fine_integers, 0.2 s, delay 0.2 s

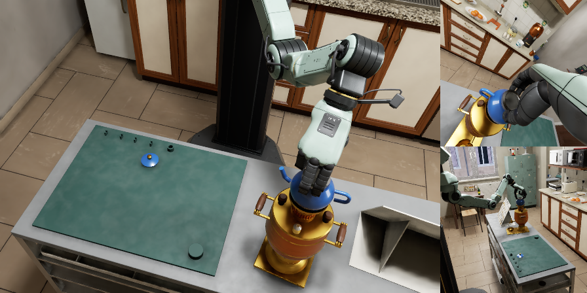R 727 358 397, 0 -1 -100, 98 -18 0, 52, tips 19 19 149, 31 90 150, 8 90 150, -13 51 67. Base. Camera 1274 298 1093, -61 -18 -77, -33 94 4
72652,35809,39715,24019,20122,-197,5223,1936,1887,14855,3070,9018,14951,808,9021,14974,-1343,5135,6708,0,0,0

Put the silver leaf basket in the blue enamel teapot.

72691,35761,39507,24026,20124,-219,5418,1934,1756,14849,3069,9106,14946,807,9053,15015,-1338,5051,6760,2,0,-3
